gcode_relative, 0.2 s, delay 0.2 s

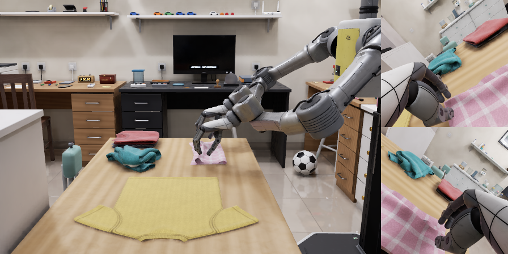R 659 -95 805, 27 2 -96, 96 6 27, 23, tips 15 31 134, 25 70 135, 7 70 135, -11 71 131. L 666 144 806, 26 1 -96, -96 -6 -26, 19, tips 16 -33 134, 25 -68 136, 6 -68 136, -12 -69 131. Base. Camera 679 1485 1222, 3 -97 -24, -100 -3 0

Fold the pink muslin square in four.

T1 G91 G1 X-9.3 Y-3.2 Z5.9 A0.0 B2.5 C0.0 S33.8
T1 M100 (thumb) -0.3 -2.7 0.0
T1 M100 (index) 0.0 2.8 0.0
T1 M100 (middle) 0.0 2.8 0.0
T1 M100 (ring) 0.0 2.8 0.0
T2 G91 G1 X-14.0 Y-2.2 Z6.0 A-0.1 B2.5 C0.0 S27.8
T2 M100 (thumb) 1.1 -4.3 -0.9
T2 M100 (index) 0.0 4.2 -1.0
T2 M100 (middle) 0.0 4.4 -1.0
T2 M100 (ring) 1.0 3.4 0.0
